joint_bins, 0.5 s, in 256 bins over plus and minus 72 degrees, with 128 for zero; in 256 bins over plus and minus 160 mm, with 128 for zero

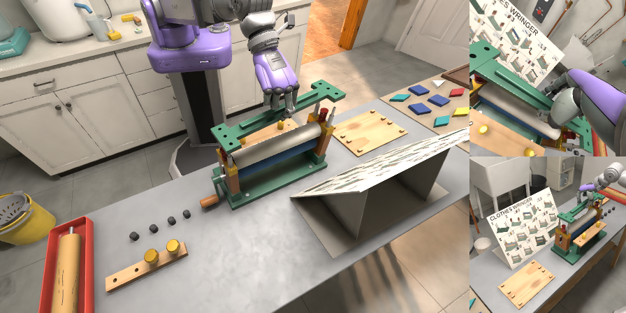R joints -32 100 44 -6 -64 10, 581 336 267, -1 0 -100, 92 40 -1, 29, tips 15 24 122, 27 68 123, 8 70 123, -8 28 64, -17 31 56. Torso joints 654. Base. Camera 991 240 586, -65 -4 -76, 2 100 -7

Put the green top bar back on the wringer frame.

128 127 128 128 129 128 40 128 128 128 128 127 128 128 127 127 128 128 128 128 128 128 128 128 128 128
